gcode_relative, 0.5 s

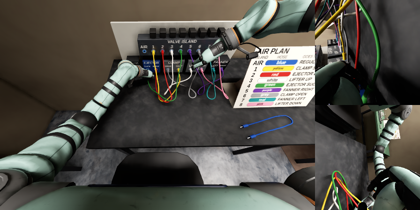R 481 -162 234, 39 23 -89, -50 86 0, 14, tips 14 21 90, 14 58 92, 6 36 62. L 642 63 42, 71 8 -70, -4 100 8, 3, tips 16 -27 90, 15 -48 91, 5 -38 53. Base. Head 0 52. Camera 125 -1 518, 52 0 -85, 0 -100 0

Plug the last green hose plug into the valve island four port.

T1 G91 G1 X0.0 Y0.0 Z0.0 A0.0 B0.0 C0.0 S14.1
T2 G91 G1 X1.0 Y-0.8 Z-0.9 A0.2 B3.2 C-0.5 S0.0
